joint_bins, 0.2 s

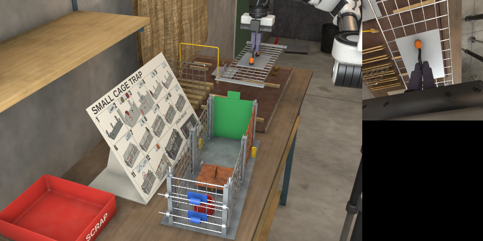R joints 84 105 -63 122 -62 104 -46, 572 -116 222, 0 1 -100, -100 -1 0, 4. Torso joints 573. Base. Camera 258 1240 732, 36 -78 -51, -91 -40 -2

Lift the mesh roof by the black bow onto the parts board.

130 119 116 138 115 120 129 0 128 128 128 128
